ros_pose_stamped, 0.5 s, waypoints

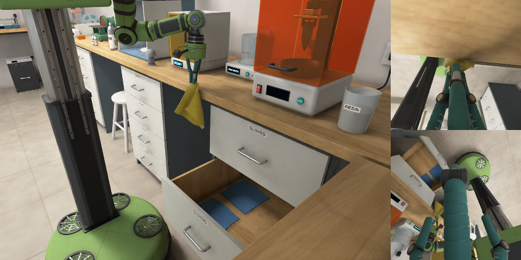R 410 51 1271, 0 0 -100, 0 -100 0, 102. L 104 438 894, -1 -9 -100, 83 56 -5, 7. Camera 900 -177 1196, -70 54 -47, 62 78 -1
right_pose: {position: {x: 0.4102, y: 0.0515, z: 1.2714}, orientation: {x: -1.000, y: -0.001, z: 0.000, w: 0.001}}
right_gripper: {position: 0.1019}
left_pose: {position: {x: 0.1038, y: 0.4376, z: 0.8941}, orientation: {x: 0.469, y: 0.882, z: -0.040, w: 0.018}}
left_gripper: {position: 0.0070}

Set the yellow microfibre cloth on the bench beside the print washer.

right_pose: {position: {x: 0.4101, y: 0.0515, z: 1.2714}, orientation: {x: -1.000, y: -0.001, z: 0.000, w: 0.000}}
right_gripper: {position: 0.1020}
left_pose: {position: {x: 0.1091, y: 0.5852, z: 0.8900}, orientation: {x: 0.461, y: 0.882, z: -0.090, w: 0.044}}
left_gripper: {position: 0.0047}
